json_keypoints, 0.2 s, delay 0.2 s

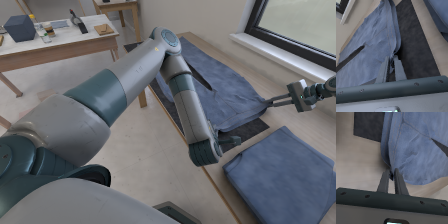R 817 -170 32, 21 56 -80, 45 67 59, 15. L 534 26 30, 81 -2 -59, -45 -67 -59, 14. Base. Head 29 49. Camera 125 36 551, 58 32 -75, 48 -88 0
{"right": {"points": [791.3, -236.9, 128.1, 809.0, -181.1, 22.0, 824.7, -157.9, 42.4]}, "left": {"points": [436.9, 28.5, 100.4, 526.1, 14.5, 19.6, 541.3, 37.0, 39.5]}, "base": [0.0, 0.0, 0.000], "head": [0.500, 0.850]}

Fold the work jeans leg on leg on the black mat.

{"right": {"points": [775.6, -269.3, 136.7, 791.7, -215.9, 28.4, 810.6, -188.0, 53.0]}, "left": {"points": [418.1, 14.0, 123.3, 488.0, 1.2, 24.5, 508.8, 31.6, 43.9]}, "base": [0.0, 0.1, 0.000]}
